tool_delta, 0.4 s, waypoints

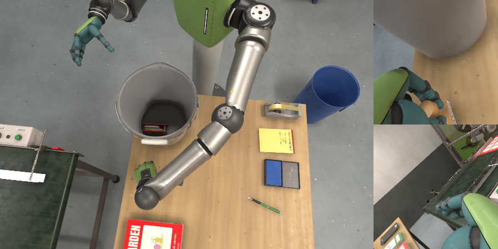R -318 712 496, 41 21 -89, -90 -6 -43, 96, tips 15 -12 123, 21 106 124, 4 106 125, -13 107 122, -28 104 102. L -126 954 114, 6 99 -10, 32 -11 -94, 12, tips 14 -37 124, 20 -61 126, 4 -67 125, -11 -45 114, -27 -70 109. Camera 1027, 0 95 32, 100 0 0

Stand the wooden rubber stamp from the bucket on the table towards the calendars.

R500500500 L500497522500500500496t500497500i501505499m500501500r500499500l500499500
